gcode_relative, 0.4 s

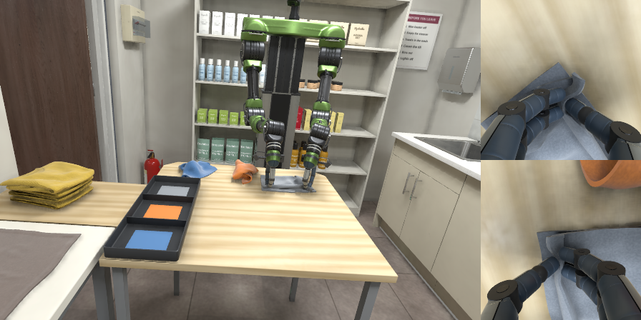R 663 -144 29, 0 0 -100, -100 4 0, 0, tips 0 -11 146, 12 6 147, -12 6 147. L 655 23 26, 0 0 -100, 85 -53 0, 0, tips 0 13 144, 12 -3 146, -12 -2 146. Base. Camera 1784 -358 534, -94 7 -34, 4 100 8

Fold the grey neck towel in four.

T1 G91 G1 X2.9 Y-0.3 Z2.4 A0.0 B0.0 C0.0 S21.6
T1 M100 (thumb) 0.0 -39.9 14.7
T1 M100 (index) 0.0 37.9 10.9
T1 M100 (middle) 0.0 37.4 10.8
T2 G91 G1 X3.3 Y-2.2 Z1.2 A0.0 B0.0 C0.0 S22.4
T2 M100 (thumb) 0.0 32.9 12.7
T2 M100 (index) 0.0 -36.8 10.2
T2 M100 (middle) 0.0 -36.9 10.4
